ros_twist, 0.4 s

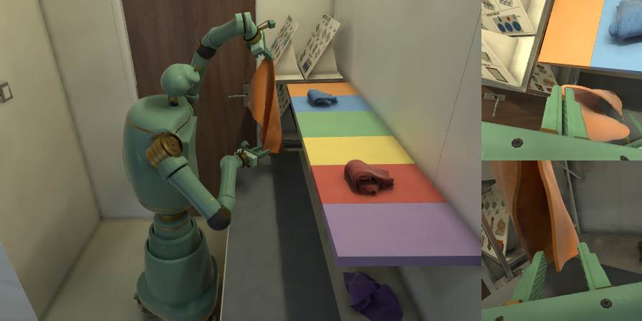R 463 69 1009, 75 66 0, 66 -75 0, 40. L 487 124 1424, 50 51 -70, 3 -82 -58, 3. Base. Camera 396 -1387 1767, -3 87 -49, 100 1 -3

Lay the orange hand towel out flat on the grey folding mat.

right_twist: {linear: {x: 0.008, y: 0.006, z: 0.000}, angular: {x: 0.00, y: 0.00, z: 0.00}}
right_gripper: {position: 0.040}
left_twist: {linear: {x: 0.000, y: 0.000, z: 0.000}, angular: {x: 0.00, y: 0.00, z: 0.00}}
left_gripper: {position: 0.003}
cmd_vel: {linear: {x: 0.000, y: 0.000}, angular: {z: 0.000}}
